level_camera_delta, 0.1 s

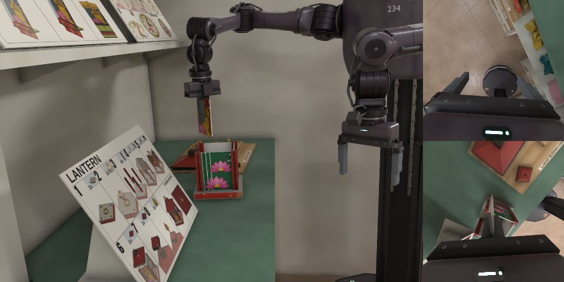R -40 249 1300, 0 100 -1, 90 1 44, 2. L 335 319 860, 0 100 0, -68 0 73, 110. Base. Camera 479, -2 25 97, 100 7 0

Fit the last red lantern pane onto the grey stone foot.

R491487465500518500498 L500500500500500500500 B500500500
